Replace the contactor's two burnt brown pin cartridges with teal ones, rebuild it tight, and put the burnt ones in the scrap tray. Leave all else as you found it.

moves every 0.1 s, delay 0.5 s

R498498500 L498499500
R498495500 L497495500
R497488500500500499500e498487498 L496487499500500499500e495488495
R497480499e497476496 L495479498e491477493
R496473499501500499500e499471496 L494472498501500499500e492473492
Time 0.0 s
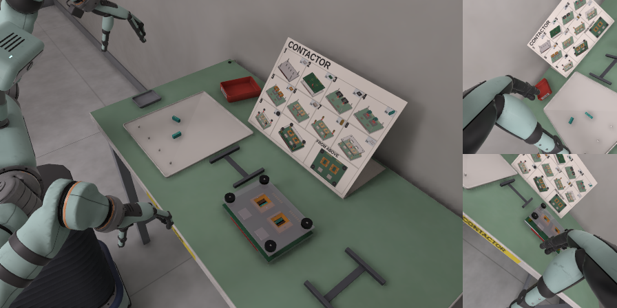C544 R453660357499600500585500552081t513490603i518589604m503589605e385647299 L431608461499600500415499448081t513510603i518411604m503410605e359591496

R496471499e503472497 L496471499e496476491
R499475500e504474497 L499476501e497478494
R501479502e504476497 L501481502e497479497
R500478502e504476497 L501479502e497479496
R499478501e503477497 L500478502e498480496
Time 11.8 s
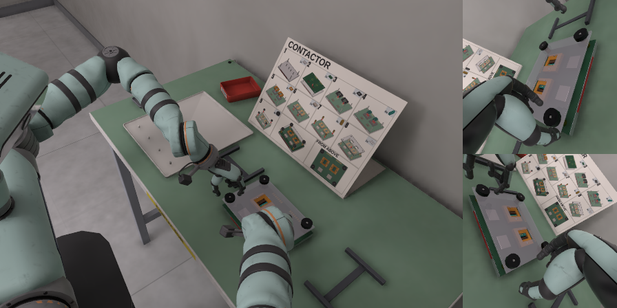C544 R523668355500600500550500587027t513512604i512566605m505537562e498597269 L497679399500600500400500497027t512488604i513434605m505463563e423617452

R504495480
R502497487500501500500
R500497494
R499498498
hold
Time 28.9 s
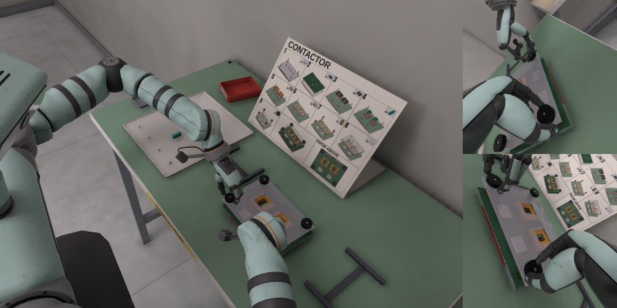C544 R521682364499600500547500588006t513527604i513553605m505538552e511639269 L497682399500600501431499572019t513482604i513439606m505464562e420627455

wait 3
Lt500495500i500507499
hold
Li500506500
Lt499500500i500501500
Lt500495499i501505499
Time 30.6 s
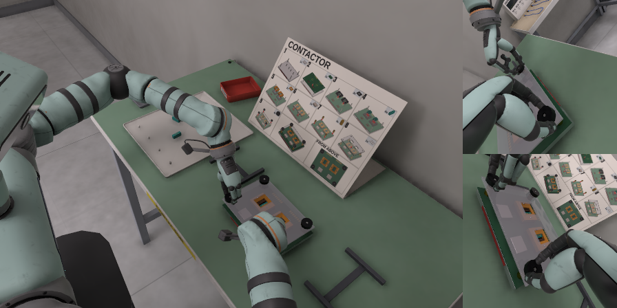C544 R521682364499600500547500588006t513527604i513553605m505538552e511639269 L497682399500600501448500585012t513478604i513444605m506464559e422631453

Lm500500498
hold
hold
Lm500499499
hold
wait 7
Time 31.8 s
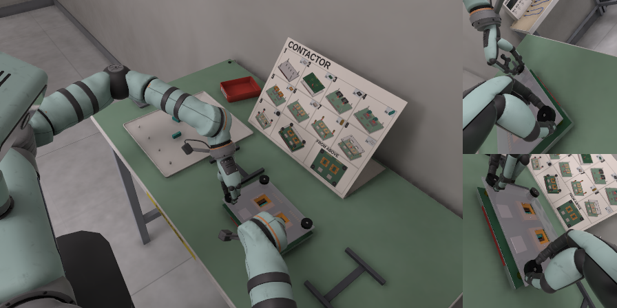C544 R521682364499600500547500588006t513527604i513553605m505538552e511639269 L497682399500600501448500585012t513478604i513444605m506463553e422631453

L499499500500493500500
L499499500500480500500
L498499501500471500500
L498498500500468499500
L499499500500466500500
L499499500500463500500
L498498500500461500500
L499498500500460500500
L499499500500460500500
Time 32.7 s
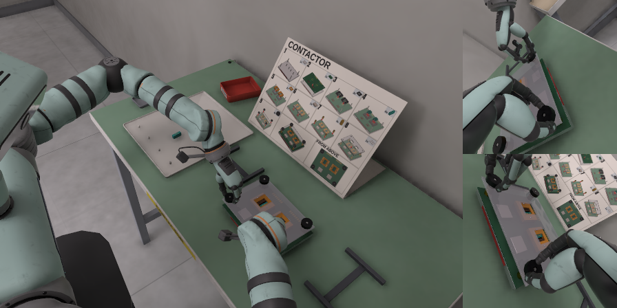C544 R521682364499600500547500588006t513527604i513553605m505538552e511639269 L497682399500600501419500559012t512477604i513444605m506463553e420624455

L499499501500460499500
L499498500500460500500
L499499500500460500500
L499499500501460500500
L499498500501461500500
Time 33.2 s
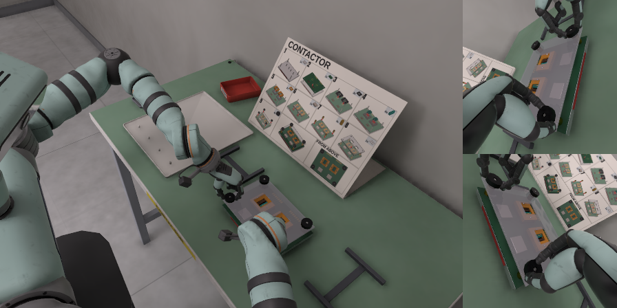C544 R521682364499600500547500588006t513527604i513553605m505538552e511639269 L497682399499600500401500490012t512477604i513444605m506463553e425618451

L499499500500461500500
L498499500500461500500
L498498500500474500500
L499498500500490500500
hold
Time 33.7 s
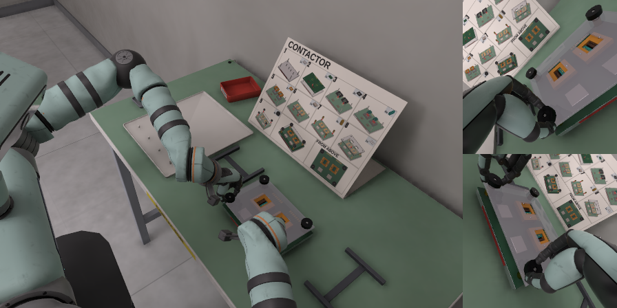C544 R521682364499600500547500588006t513527604i513553605m505538552e511639269 L497682399500600500429500429012t513478604i513445605m506463553e435613440

hold
hold
hold
Lt503486497
Rt502511497i502487496 L499497500
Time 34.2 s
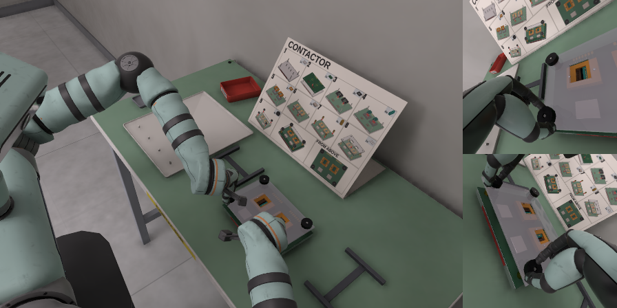C544 R521682364499600500547500588006t513527604i513553605m505538552e511639269 L497682400500600500468500405012t512478604i513445605m506463553e443607426

hold
R499498500 L499498500
hold
hold
R498499500
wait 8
L498499500
hold
hold
hold
hold
Lt501490498i501509498
Lt500497499i500503499
Lt500501500i500499500
